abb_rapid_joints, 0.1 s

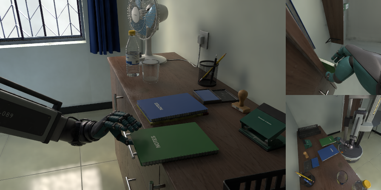R joints 7 50 19 -113 -100 127, 439 -267 9, -4 -97 -22, 4 -22 97, 44, tips 15 17 122, 21 77 123, 4 76 123, -12 77 120, -28 80 107. Torso joints 566. Camera -78 -599 404, 79 46 -41, 50 -87 -1
MoveAbsJ [7.2,49.9,18.7,-112.8,-100.5,126.7], vmax, fine, tool0;
g_MoveTo 44.1;
Set_thumb [15.5,17.5,122.1];
Set_index [21.2,77.3,122.9];
Set_middle [4.0,75.9,122.9];
Set_ring [-12.2,76.5,119.6];
Set_little [-27.7,80.3,106.7];
Set_torso [566.4];

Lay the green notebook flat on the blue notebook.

MoveAbsJ [12.8,46.3,22.4,-121.4,-101.7,132.5], vmax, fine, tool0;
g_MoveTo 43.8;
Set_thumb [15.5,13.5,122.1];
Set_index [21.2,76.4,122.9];
Set_middle [4.0,74.9,122.9];
Set_ring [-12.2,75.5,119.5];
Set_little [-27.7,79.3,106.7];
